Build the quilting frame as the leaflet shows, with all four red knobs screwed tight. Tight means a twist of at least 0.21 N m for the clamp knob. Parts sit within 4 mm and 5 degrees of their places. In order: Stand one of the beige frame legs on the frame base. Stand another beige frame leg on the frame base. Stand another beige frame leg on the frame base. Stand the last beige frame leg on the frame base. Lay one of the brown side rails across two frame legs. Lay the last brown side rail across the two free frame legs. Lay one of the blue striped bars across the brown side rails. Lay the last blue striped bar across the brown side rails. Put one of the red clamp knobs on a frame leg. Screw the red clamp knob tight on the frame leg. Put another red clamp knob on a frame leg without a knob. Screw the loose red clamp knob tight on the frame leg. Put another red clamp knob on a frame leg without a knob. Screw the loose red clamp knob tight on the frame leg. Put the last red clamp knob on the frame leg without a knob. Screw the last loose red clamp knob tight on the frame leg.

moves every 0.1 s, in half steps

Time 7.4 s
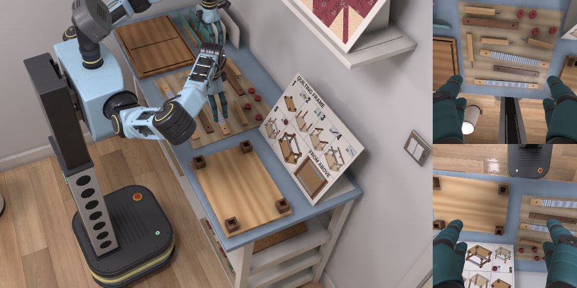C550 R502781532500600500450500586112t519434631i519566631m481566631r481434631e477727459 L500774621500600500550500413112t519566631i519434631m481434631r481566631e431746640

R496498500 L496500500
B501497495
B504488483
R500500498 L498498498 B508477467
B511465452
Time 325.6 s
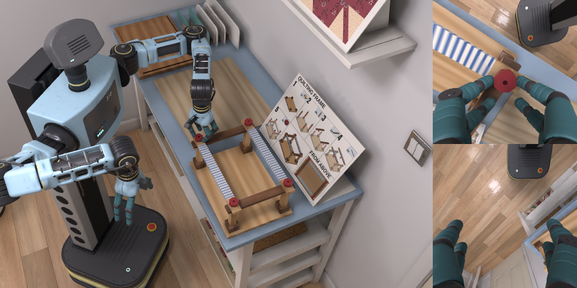C550 R447781433500600500537500593112t519434631i519566631m481566631r481434631e375726408 L494814527500600500419500559027t518521631i519479631m481480631r481521631e487767603

Lt500494498i500511496m500511496r500489496
Lt500482492i500529486m500527486r500473487
L500500500498508500500t500471485i500542472m500539473r500460474
L502500496498546500500t500470483i500543470m500533475r500466475e502494496
L507498491498590498500t500469483i500544470m500527480r500472480
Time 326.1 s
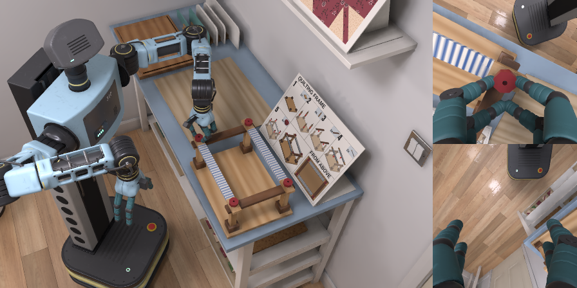C550 R447781433500600500537500593112t519434631i519566631m481566631r481434631e375726408 L494814527499600499429500570022t518519629i519480630m481496624r481505625e486767603

L508498485500624498500t500470485i500543472m500526482r500474482
L506498481500636498500t500471485
L502498478500640500500t500471486m500525482
L498498478500640500500t500472487i500542474m500524483r500475483e511496477
L494498477500640500500t500473487i500541475m500524484r500476484
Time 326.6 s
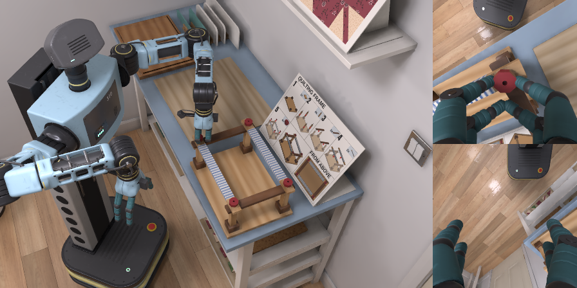C550 R447781433500600500537500593112t519434631i519566631m481566631r481434631e375726408 L496814523500600500519500598022t519519630i519480630m481496625r481505626e488767599

L490498481500632500500i500540476m500523485r500477485
L491498487500596500500t500474488i500539477m500522485
L493498493m500522485r500478485
Lt499475489i500538478m500521486r500478486
Lt499475489i500538479r500479487
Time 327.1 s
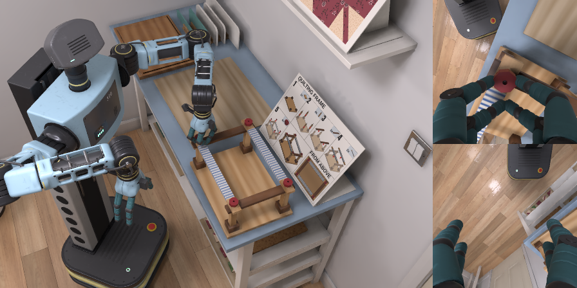C550 R447781433500600500537500593112t519434631i519566631m481566631r481434631e375726408 L495814520500600500565500576023t519519630i519480630m481496626r481506626e489767596

Li500537479m500520487
hold
L494498497500524500500
L491498493498564500500t499476490i500536480m500519488r500480488
L485498490498602500500
L481498492500624500500e505496490
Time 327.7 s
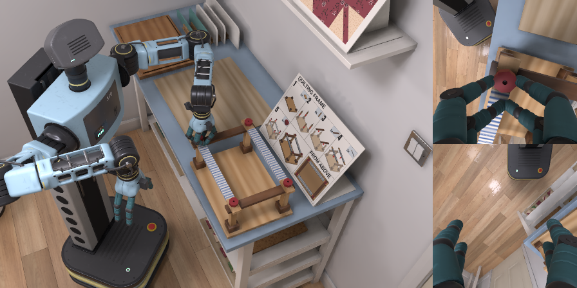C550 R447781433500600500537500593112t519434631i519566631m481566631r481434631e375726408 L494814520499600499583501555023t519519630i519480630m481495626r481506626e489767596

L481498494500608498500
L486498496500568498500t499477490i501535481m500518489r500481488
L492498499500532500500i501535482r500482489
Li501534482
Li501534482
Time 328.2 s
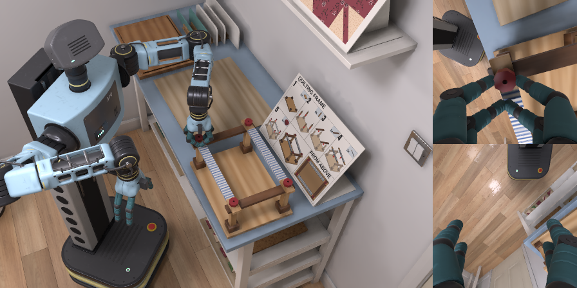C550 R447781433500600500537500593112t519434631i519566631m481566631r481434631e375726408 L492814519500600500599500511023t520520630i519480631m481495626r481506626e490767595

L498500502500502500500
Lt499483493i501527488m500513492r500486492
L498498502t500494498i500510497m500505498r500495498
L498494502t500501500i500499500m500499500r500501500
L498478502t500503500i500497500m500497500r500503500
L498456502t499505500i500495500m500495500r500505500
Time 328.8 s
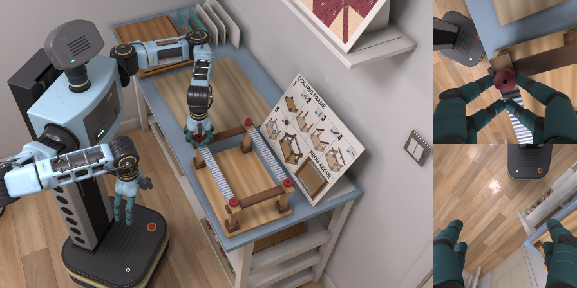C550 R447781433500600500537500593112t519434631i519566631m481566631r481434631e375726408 L492813519500600500599500510028t520522630i519478631m481493626r481508627e490766595

L498422502t499510500i500490500m500483503r500517503
L498398500t499508501i500492500m500481504r500518504
L498390502t499504501i500495500m500483504r500516504
L498400502i500499500m500489502r500510502e500448486
L498432502r500506501
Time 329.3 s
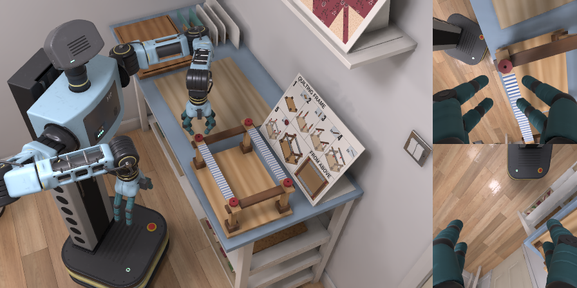C550 R447781433500600500537500593112t519434631i519566631m481566631r481434631e375726408 L492794519500600499600500510045t519531631i519470631m481474630r481526631e490759593

hold
hold
Lm500499500
Lr500501500
hold
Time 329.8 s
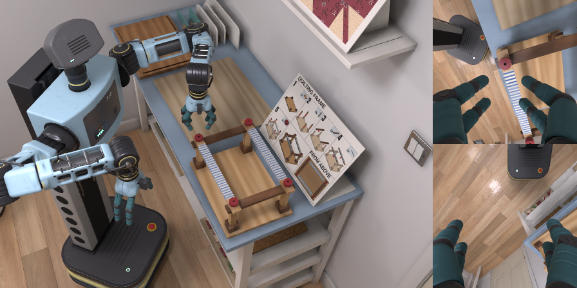C550 R447781433500600500537500593112t519434631i519566631m481566631r481434631e375726408 L492790519500600500600500510044t518530631i519470631m481471631r481529631e490756592

hold
hold
hold
hold
hold
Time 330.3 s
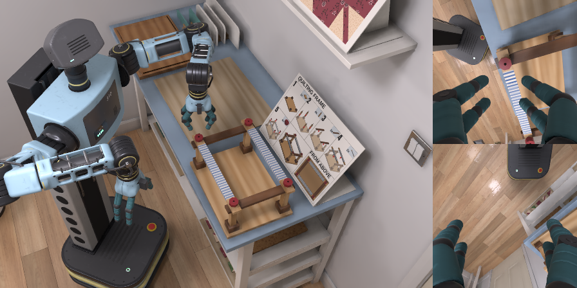C550 R447781433500600500537500593112t519434631i519566631m481566631r481434631e375726408 L492790519500600500600500510044t518530631i519470631m481471631r481530631e490756592

done
